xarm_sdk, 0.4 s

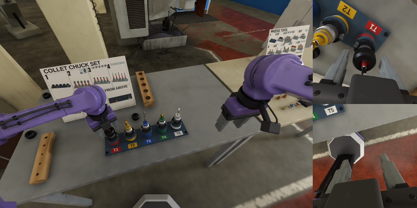R 356 -248 1104, 1 0 -100, 19 -98 0, 59. L 404 210 977, 0 0 -100, -60 80 0, 61. Base. Head 0 49. Camera 128 0 1471, 66 0 -75, 0 -100 0
right.set_servo_cartesian([355.9, -247.6, 1103.5, 179.9, -0.3, 11.1])
right.set_gripper_position(535)
left.set_servo_cartesian([404.4, 209.9, 976.9, -179.9, 0.0, -143.0])
left.set_gripper_position(556)
base.move(0.0, 0.0, 0.0)
head.move(-0.1, 48.7)

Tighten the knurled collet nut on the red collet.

right.set_servo_cartesian([355.8, -247.6, 1103.6, 179.9, -0.3, 11.1])
left.set_servo_cartesian([404.4, 209.9, 977.1, -179.9, 0.0, -108.0])
